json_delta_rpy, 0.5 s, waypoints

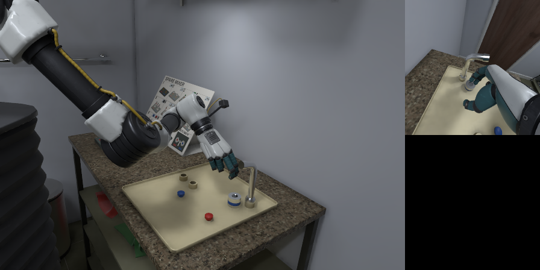R 296 -617 101, 18 -29 -94, -84 -54 0, 49, tips 15 15 124, 23 79 125, 6 79 125, -10 40 66, -21 39 60. Base. Camera -497 -602 512, 93 8 -36, 11 -99 5

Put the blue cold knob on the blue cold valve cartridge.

{"arm": {"position": {"x": -0.3, "y": -1.8, "z": -10.3}, "rotation": {"roll": 0.1, "pitch": -0.1, "yaw": -2.2}, "grip": 0.52, "thumb": {"thumb_x": 0.1, "thumb_y": -0.5, "thumb_z": 0.0}, "middle": {"middle_x": 0.0, "middle_y": 0.1, "middle_z": 0.0}, "ring": {"ring_x": 0.0, "ring_y": 0.0, "ring_z": 0.1}, "little": {"little_x": 0.5, "little_y": 0.2, "little_z": -0.8}}}
